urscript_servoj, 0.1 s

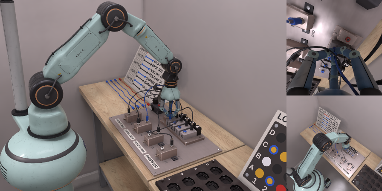R joints 14 38 96 1 42 1, 518 -128 75, 0 0 -100, 96 -27 0, 6, tips 0 -9 146, 10 5 146, -11 6 146. Torso joints 318. Camera -279 -1015 755, 53 73 -44, 81 -59 -2
servoj([0.2387, 0.6706, 1.6669, 0.0232, 0.7334, 0.0165])
rq_move(244)
set_thumb([0.000, -0.009, 0.146])
set_index([0.010, 0.005, 0.146])
set_middle([-0.011, 0.006, 0.146])
set_torso([0.318])

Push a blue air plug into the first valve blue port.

servoj([0.2386, 0.6680, 1.6697, 0.0255, 0.7339, 0.0150])
rq_move(255)
set_thumb([0.000, -0.016, 0.146])
set_index([0.013, 0.008, 0.145])
set_middle([-0.013, 0.007, 0.144])
